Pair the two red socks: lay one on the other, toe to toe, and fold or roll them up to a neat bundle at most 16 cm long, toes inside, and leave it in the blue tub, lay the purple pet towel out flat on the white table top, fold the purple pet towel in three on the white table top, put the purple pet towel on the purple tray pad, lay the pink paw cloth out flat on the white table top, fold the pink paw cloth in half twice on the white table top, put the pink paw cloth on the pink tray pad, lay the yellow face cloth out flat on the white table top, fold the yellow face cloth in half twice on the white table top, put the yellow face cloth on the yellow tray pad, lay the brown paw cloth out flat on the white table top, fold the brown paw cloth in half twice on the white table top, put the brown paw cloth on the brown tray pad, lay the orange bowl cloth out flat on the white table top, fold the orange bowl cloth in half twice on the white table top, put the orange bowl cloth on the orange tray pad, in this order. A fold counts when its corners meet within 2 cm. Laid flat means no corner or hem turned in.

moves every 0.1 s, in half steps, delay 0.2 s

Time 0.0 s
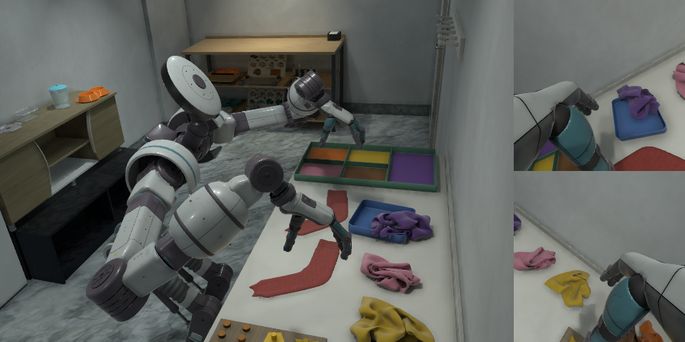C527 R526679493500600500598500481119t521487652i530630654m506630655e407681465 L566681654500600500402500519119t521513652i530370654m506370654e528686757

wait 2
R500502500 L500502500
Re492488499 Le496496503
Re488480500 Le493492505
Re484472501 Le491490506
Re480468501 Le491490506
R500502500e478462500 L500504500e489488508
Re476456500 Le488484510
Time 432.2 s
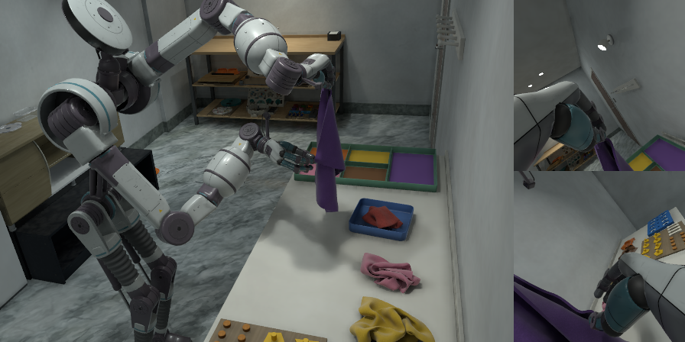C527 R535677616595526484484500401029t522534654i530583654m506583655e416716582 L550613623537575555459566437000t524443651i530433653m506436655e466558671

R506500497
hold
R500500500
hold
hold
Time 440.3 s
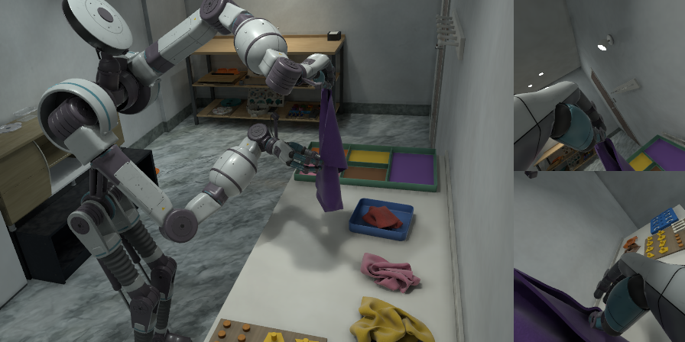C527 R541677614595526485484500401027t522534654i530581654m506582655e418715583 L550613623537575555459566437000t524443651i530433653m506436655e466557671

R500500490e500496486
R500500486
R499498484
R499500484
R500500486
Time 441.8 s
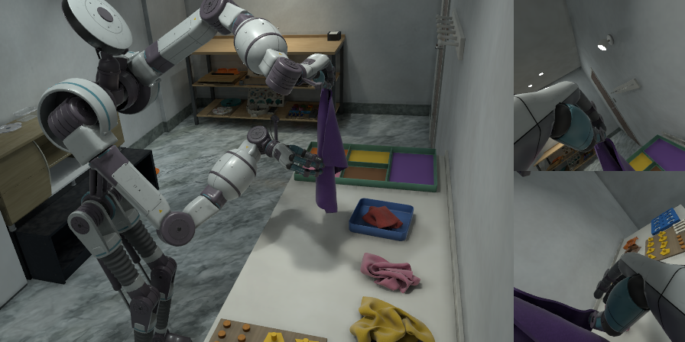C527 R541677608595526485484500401027t522534654i530581654m506582655e417715578 L550613623537575555459566437000t524443651i530433653m506436655e465557671

hold
hold
hold
hold
hold
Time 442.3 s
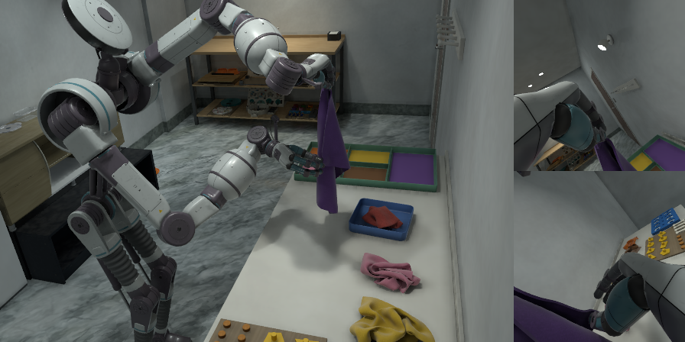C527 R541677608595526485484500401027t522534654i530581654m506582655e417715578 L550613623537575555459566437000t524443651i530433653m506436655e465557671

hold
hold
hold
hold
hold
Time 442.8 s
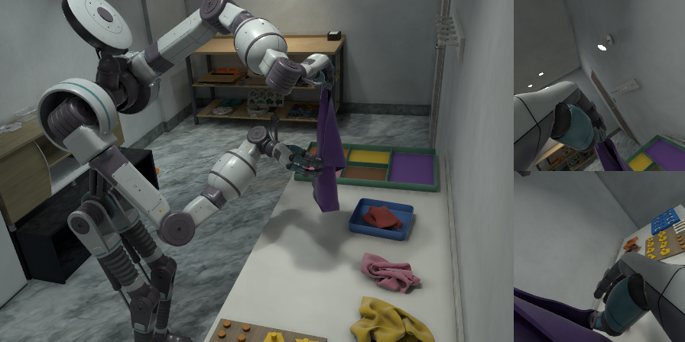C527 R541677608595526485484500401027t522534654i530581654m506582655e417715578 L550613623537575555459566437000t524443651i530433653m506436655e465557671

hold
hold
hold
hold
hold
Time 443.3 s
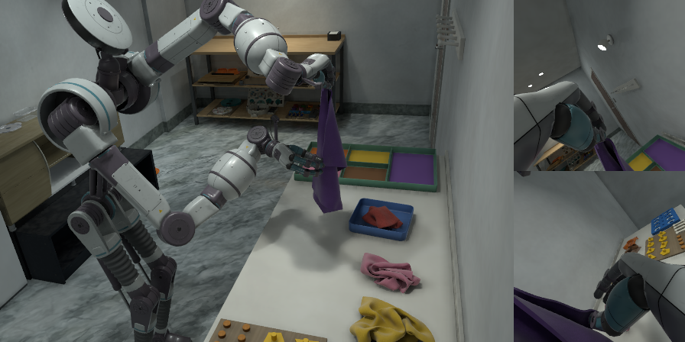C527 R541677608595526485484500401027t522534654i530581654m506582655e417715578 L550613623537575555459566437000t524443651i530433653m506436655e465557671

hold
hold
hold
hold
hold
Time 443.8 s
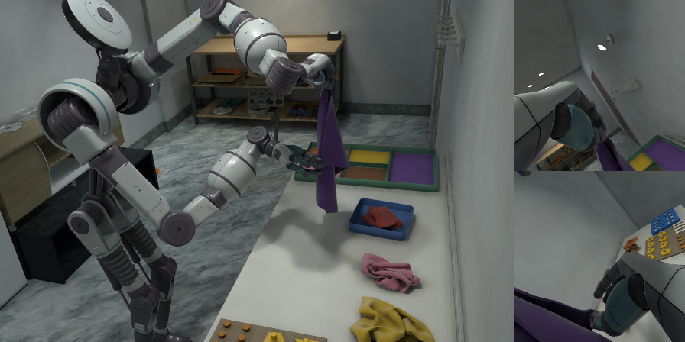C527 R541677608595526485484500401027t522534654i530581654m506582655e417715578 L550613623537575555459566437000t524443651i530433653m506436655e465557671

hold
hold
hold
hold
hold
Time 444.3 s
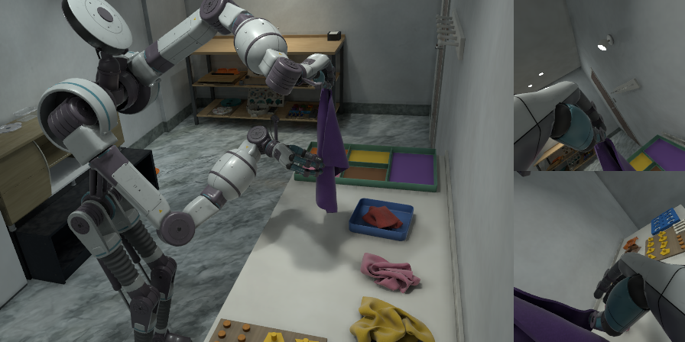C527 R541677608595526485484500401027t522534654i530581654m506582655e417715578 L550613623537575555459566437000t524443651i530433653m506436655e465557671

hold
hold
hold
hold
hold
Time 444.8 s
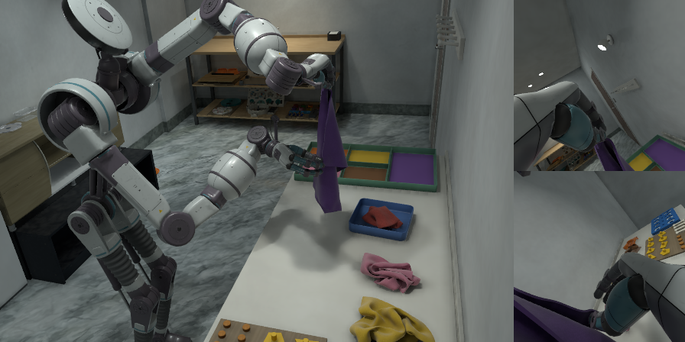C527 R541677608595526485484500401027t522534654i530581654m506582655e417715578 L550613623537575555459566437000t524443651i530433653m506436655e465557671

hold
hold
hold
hold
hold
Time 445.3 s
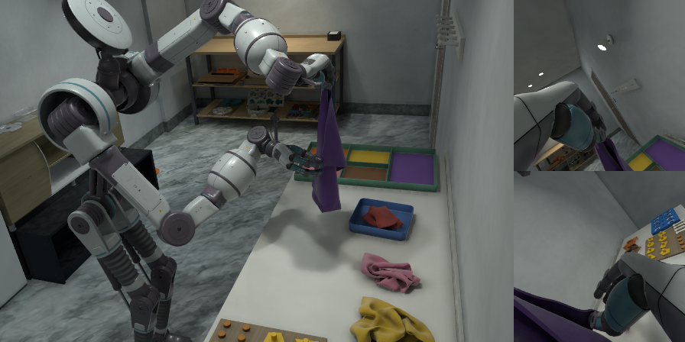C527 R541677608595526485484500401027t522534654i530581654m506582655e417715578 L550613623537575555459566437000t524443651i530433653m506436655e465557671

hold
hold
hold
hold
hold
